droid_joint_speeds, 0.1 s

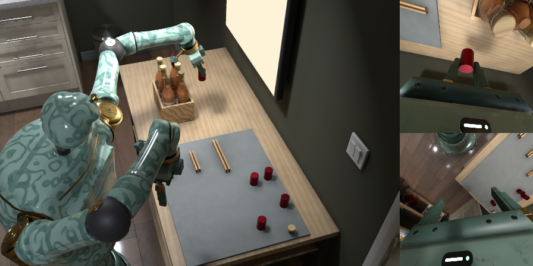R joints 135 5 -96 98 158 -100 119, 346 45 1180, 0 0 -100, 0 100 0, 110. L joints 65 114 -64 79 127 -81 21, 276 751 1086, 30 18 -94, -50 87 0, 32. Torso joints 335. Base. Camera 632 -703 2161, -18 70 -69, 97 23 -1

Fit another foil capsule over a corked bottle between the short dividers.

[0.03, 0.00, 0.01, 0.00, 0.03, -0.02, 0.01, 0.00, 0.26, 0.16, 0.15, -0.47, 0.30, -0.65, -0.32, 1.00, -0.009, 0.000, 0.000, 0.00]
